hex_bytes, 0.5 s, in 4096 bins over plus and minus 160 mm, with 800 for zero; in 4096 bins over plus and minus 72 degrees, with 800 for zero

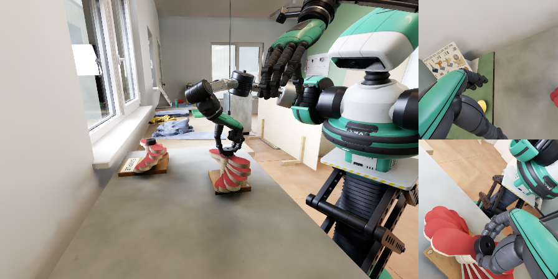R 60 234 662, 0 100 0, 92 -1 40, 31, tips 16 22 124, 24 67 125, 6 68 125, -10 43 56, -22 42 51. L 155 29 444, 0 100 0, 84 0 55, 96, tips 15 12 123, 21 -106 124, 4 -106 125, -13 -107 122, -28 -104 102. Base. Camera 362, -1 29 96, 100 2 0

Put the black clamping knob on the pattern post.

7E980D8287FF7FDC5FD61800800800800800800800800800800800800800800800800800800800800800000800800800800800800800800800800800800800800800800800800
